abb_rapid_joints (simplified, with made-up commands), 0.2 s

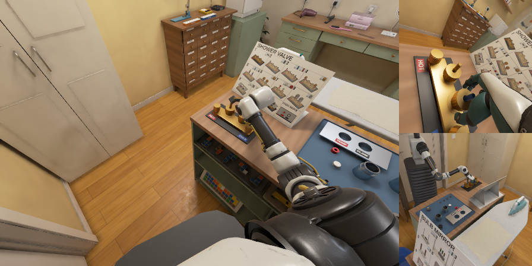R joints 14 36 93 17 -74 30, 499 -486 68, 0 -1 -100, 88 -48 0, 61, tips 15 9 125, 24 84 126, 6 85 126, -10 40 66, -21 39 59. Torso joints 405. Base. Head -25 50. Camera 65 -38 643, 57 -27 -77, -42 -91 0
MoveAbsJ [14.4,36.0,92.7,17.5,-74.0,30.0], v10, fine, tool0;
g_MoveTo 60.8;
Set_thumb [15.0,8.9,124.5];
Set_index [24.0,84.4,125.7];
Set_middle [5.9,85.0,125.6];
Set_ring [-9.8,40.0,66.1];
Set_little [-21.3,39.4,59.2];
Set_torso [405.0];
Set_base [0.0,0.0,0.0];
Set_head [-25.0,50.0];

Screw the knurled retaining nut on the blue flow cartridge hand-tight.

MoveAbsJ [13.0,44.6,91.3,42.0,-66.4,4.2], v500, fine, tool0;
g_MoveTo 60.5;
Set_thumb [14.9,9.2,124.5];
Set_index [23.6,85.1,125.7];
Set_middle [6.6,85.3,125.7];
Set_ring [-9.9,39.8,65.7];
Set_little [-20.9,39.2,59.4];
Set_head [-24.9,50.0];
